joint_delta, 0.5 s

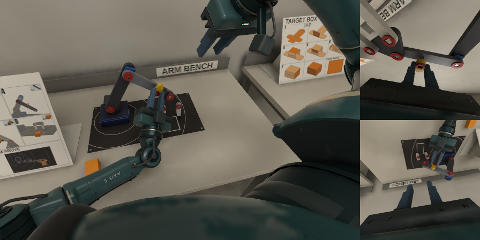R joints 68 74 -29 135 86 -103 61, 380 -300 345, 56 3 -83, 10 99 10, 36. L joints 51 -3 -95 71 -75 -56 -97, 506 -208 167, 75 -56 36, 25 74 63, 22. Torso joints 414. Base. Head -32 48. Camera 96 -42 521, 57 -35 -74, -53 -85 0

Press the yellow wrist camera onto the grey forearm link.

L504493502483497506512478 B500500500 E501500
